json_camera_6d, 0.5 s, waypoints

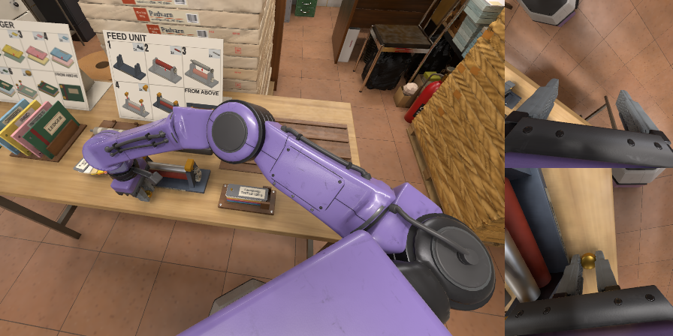R -320 76 660, 0 55 83, -13 83 -55, 24. L -516 181 317, 0 56 83, -89 38 -25, 94. Base. Head -27 56. Camera 617, 0 -56 -83
{"right": {"position": [-0.320, 0.076, 0.660], "rotation": [0.991, 0.112, -0.074, -0.134, 0.825, -0.548], "gripper": 0.024}, "left": {"position": [-0.516, 0.181, 0.317], "rotation": [0.454, 0.740, -0.497, -0.891, 0.376, -0.253], "gripper": 0.094}, "base": [0.000, 0.000, 0.000], "head": [-0.471, 0.979]}

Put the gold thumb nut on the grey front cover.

{"right": {"position": [-0.310, 0.035, 0.599], "rotation": [0.995, -0.083, 0.052, 0.098, 0.825, -0.556], "gripper": 0.018}, "left": {"position": [-0.516, 0.181, 0.316], "rotation": [0.454, 0.740, -0.496, -0.891, 0.376, -0.253], "gripper": 0.094}, "base": [0.000, 0.000, 0.000], "head": [-0.471, 0.979]}
